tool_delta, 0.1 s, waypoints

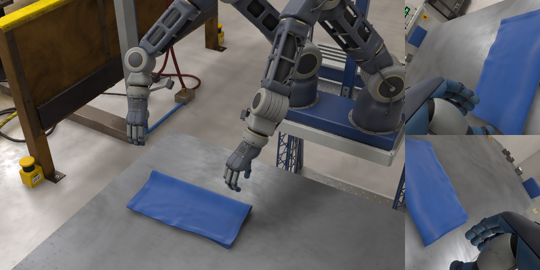R -193 845 1140, 2 100 5, -17 6 -98, 35, tips 13 15 104, 17 63 106, 4 64 105, -11 64 102. L 75 860 963, 9 100 4, 78 -9 62, 35, tips 12 -16 104, 18 -63 105, 4 -63 105, -10 -64 102. Camera 1779, -1 60 80, 100 2 0

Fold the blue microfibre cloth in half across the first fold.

R496464494496500483501t500501500i500500500m500499500r500499500 L566457509501493536500t500500500i500500500m500501500r500500500
